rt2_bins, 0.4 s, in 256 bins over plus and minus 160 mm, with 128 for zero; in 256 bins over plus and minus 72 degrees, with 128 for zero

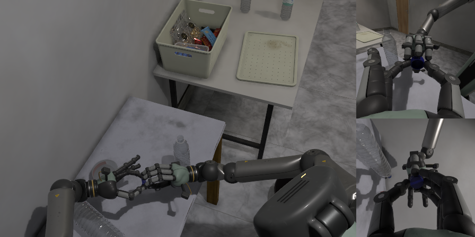R 560 200 196, 13 98 17, -2 -17 98, 25, tips 0 -20 143, 23 15 145, 0 23 147, -23 15 145. L 567 219 200, -14 -98 -17, -99 14 0, 25, tips 0 26 144, 23 -84 143, 0 -17 146, -23 -78 145. Camera -94 285 1296, 61 -20 -77, -38 -92 -6

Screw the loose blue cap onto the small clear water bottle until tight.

0 128 128 129 128 128 128 233 128 128 129 128 127 128 128 127 127 128 128 128 128 128 128 128 128 128 235 128 128 128 128 128 128 128 129 128 128 128 128
